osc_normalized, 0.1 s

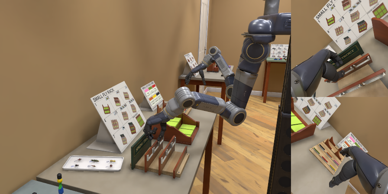R 422 -320 218, 0 0 -100, 96 27 0, 96, tips 15 -12 123, 21 106 124, 4 106 125, -13 107 122, -28 104 102. L 457 390 114, 7 0 -100, -100 -2 -7, 20, tips 15 -30 124, 24 -64 125, 7 -64 125, -10 -40 66, -21 -39 59. Base. Camera 112 1344 576, 37 -89 -26, -93 -38 0

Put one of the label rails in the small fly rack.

[0.000, 0.000, 0.000, 0.000, 0.000, 0.000, -1.00, 0.000, 0.000, 0.000, 0.000, 0.000, 0.000, 0.000, 0.000, 0.000, 0.000, 0.000, 0.000, 0.000, 0.000, 0.000, 0.000, 0.003, -0.024, 0.000, 0.000, 0.000, 0.58, 0.000, 0.000, 0.000, 0.000, 0.000, 0.000, 0.000, 0.000, 0.000, 0.000, 0.000, 0.000, 0.000, 0.000, 0.000, 0.000, 0.000, 0.000]
